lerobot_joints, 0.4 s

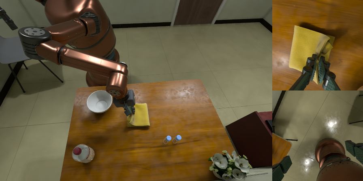R joints 153 39 -91 74 -45 100 -112, 504 81 391, 0 0 -100, 0 -100 0, 138. L joints 123 42 110 109 73 64 101, 369 741 66, -13 15 -98, 65 -74 -20, 8. Torso joints 123. Camera 586 941 739, -43 -33 -84, -63 77 1
{"right_j1.pos": 152.6, "right_j2.pos": 39.1, "right_j3.pos": -90.8, "right_j4.pos": 73.8, "right_j5.pos": -44.9, "right_j6.pos": 100.1, "right_j7.pos": -112.1, "right_grip.pos": 100, "left_j1.pos": 122.5, "left_j2.pos": 41.8, "left_j3.pos": 109.6, "left_j4.pos": 109.2, "left_j5.pos": 72.9, "left_j6.pos": 63.9, "left_j7.pos": 100.8, "left_grip.pos": 6, "t1.pos": 122.7}

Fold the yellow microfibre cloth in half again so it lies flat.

{"right_j1.pos": 152.7, "right_j2.pos": 39.1, "right_j3.pos": -90.8, "right_j4.pos": 73.7, "right_j5.pos": -44.9, "right_j6.pos": 100.2, "right_j7.pos": -112.1, "right_grip.pos": 100, "left_j1.pos": 121.6, "left_j2.pos": 39.1, "left_j3.pos": 113.5, "left_j4.pos": 111.4, "left_j5.pos": 75.4, "left_j6.pos": 61.2, "left_j7.pos": 101.7, "left_grip.pos": 0, "t1.pos": 121.8}
